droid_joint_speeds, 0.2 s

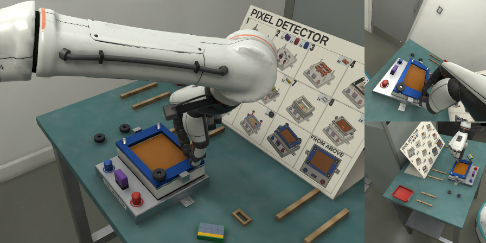R joints 32 11 95 8 97 -135, 534 -141 94, 0 0 -100, 43 90 0, 5, tips 23 48 176, 22 86 178, 9 64 89, -14 61 79, -30 59 72. Torso joints 355. Base. Camera 68 -517 611, 61 52 -59, 64 -77 -2

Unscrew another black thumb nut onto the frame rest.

[0.00, 0.00, 0.00, 0.00, 0.00, 0.00, 0.95, 0.000, -0.014, 0.001, -0.001, 0.013, 0.001, 0.000, 0.000, 0.000, 0.000, 0.000, 0.000, 0.000, 0.000, 0.000, 0.000, 0.000, 0.000, 0.00]
